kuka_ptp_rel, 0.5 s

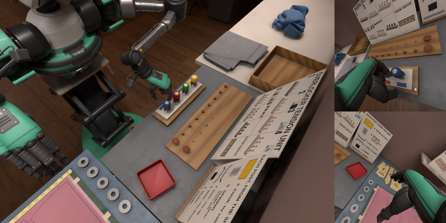R joints 89 75 -47 123 -100 94 -137, 451 -279 1122, 0 0 -100, 100 0 0, 96, tips 15 -12 123, 21 106 124, 4 106 125, -13 107 122, -28 104 102. L joints 95 46 -97 130 50 -103 118, 428 135 896, 0 0 -100, -82 -57 0, 24, tips 15 -19 124, 15 -72 125, 6 -43 74, -10 -41 66, -21 -39 60. Torso joints 228. Base. Camera 793 -237 1525, -39 43 -81, 76 65 -3

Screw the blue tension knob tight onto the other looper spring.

R: PTP_REL {A1 0.18, A2 -0.29, A3 0.00, A4 0.15, A5 -0.10, A6 0.33, A7 0.28}
L: PTP_REL {A1 -0.58, A2 -1.66, A3 0.47, A4 -5.39, A5 -0.72, A6 2.34, A7 -2.92}
L: GRIP(25.2)
L: SET_index({index_x 0.0, index_y -1.0, index_z 0.5})
SET_base({forward 0.3, left -0.3, turn_left -0.03})
